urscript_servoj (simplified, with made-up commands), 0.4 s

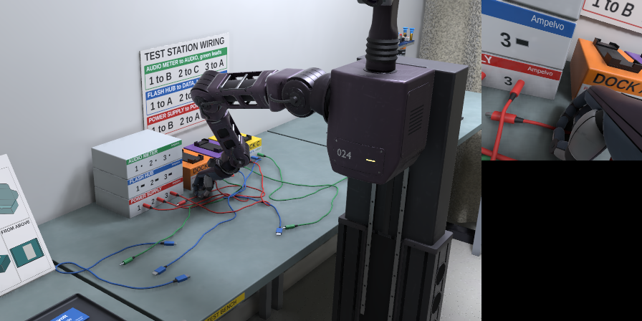R joints -6 84 -116 87 -34 -59 -105, -39 -607 850, 40 -12 -91, -30 -95 0, 0, tips 15 31 91, 16 43 92, 6 37 53, -8 34 48, -18 34 44. Torso joints 772. Base. Camera 1205 548 1642, -73 -58 -37, -62 78 1
servoj([-0.1132, 1.4716, -2.0320, 1.5119, -0.5924, -1.0299, -1.8251])
rq_move(255)
set_thumb([0.015, 0.031, 0.091])
set_index([0.016, 0.043, 0.092])
set_middle([0.006, 0.037, 0.053])
set_ring([-0.008, 0.034, 0.048])
set_little([-0.018, 0.034, 0.044])
set_torso([0.772])
set_base([0.000, 0.000, 0.0000])

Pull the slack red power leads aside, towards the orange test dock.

servoj([-0.1698, 1.4371, -2.0505, 1.5023, -0.5410, -1.0378, -1.7151])
set_thumb([0.015, 0.036, 0.088])
set_index([0.017, 0.037, 0.088])
set_middle([0.006, 0.038, 0.053])
set_ring([-0.009, 0.036, 0.048])
set_little([-0.018, 0.034, 0.043])
